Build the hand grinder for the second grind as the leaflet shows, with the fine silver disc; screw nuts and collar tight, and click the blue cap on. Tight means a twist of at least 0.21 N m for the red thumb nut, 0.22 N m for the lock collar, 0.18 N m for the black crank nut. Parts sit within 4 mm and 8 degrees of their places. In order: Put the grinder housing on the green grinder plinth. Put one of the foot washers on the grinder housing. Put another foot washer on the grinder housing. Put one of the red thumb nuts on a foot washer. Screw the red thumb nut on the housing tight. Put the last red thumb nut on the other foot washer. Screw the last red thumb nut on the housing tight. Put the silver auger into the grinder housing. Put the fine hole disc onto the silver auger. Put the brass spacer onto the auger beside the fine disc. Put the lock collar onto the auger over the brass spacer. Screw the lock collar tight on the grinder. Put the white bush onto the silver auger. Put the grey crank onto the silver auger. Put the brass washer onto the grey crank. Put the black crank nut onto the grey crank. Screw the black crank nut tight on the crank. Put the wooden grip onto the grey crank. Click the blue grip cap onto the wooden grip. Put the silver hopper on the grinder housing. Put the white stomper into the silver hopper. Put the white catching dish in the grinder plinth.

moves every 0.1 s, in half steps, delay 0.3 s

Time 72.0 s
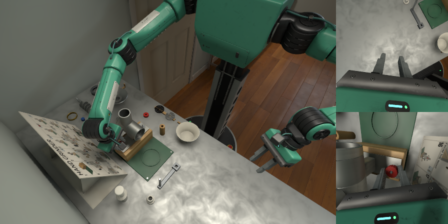C551 R452694355521594525447533422031e454624433 L578654315457589483477508597033e693591341

R502498504522590526500
R502498504512556517500
R502498504505522507500
hold
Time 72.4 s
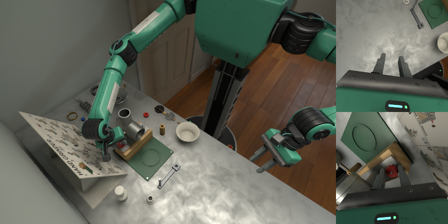C551 R452695356522594526405527482031e454625432 L578654315457589483477508597033e693591341

hold
R502496504500498500516
hold
hold
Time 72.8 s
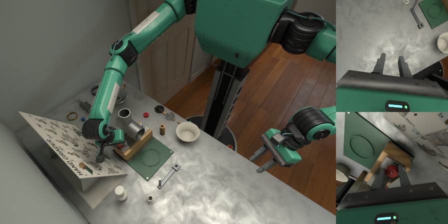C551 R452695356521594526403524492031e454625432 L578654315457589483477508597033e693591341

R500498504
R500498504498494498500
R500498502491460489500
R500498502482422478500
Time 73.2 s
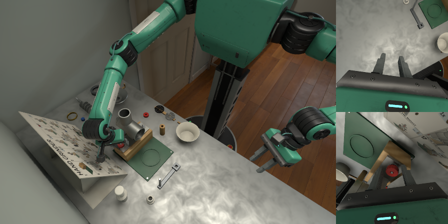C551 R452694356521594526403524492047e454625432 L578654315457589483477508597033e693591341

R500498502476404474500
R500498504476402474500
R500498504476404474500
R500496502478404474500
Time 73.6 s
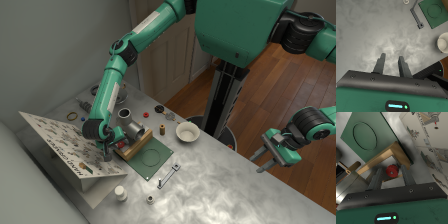C551 R452695356521594526422533446047e454624432 L578654315457589483477508597033e693591341

R500498502478402474500
R502498504476402474500
R500498504476404474500
R500498504478404474500
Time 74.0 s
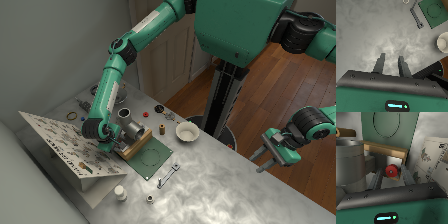C551 R452694355521594526486530406047e454623432 L578654315457589483477508597033e693591341

R502498504479402472500
R502498504477402472500
R500498504476402474500
R498498504476402474500
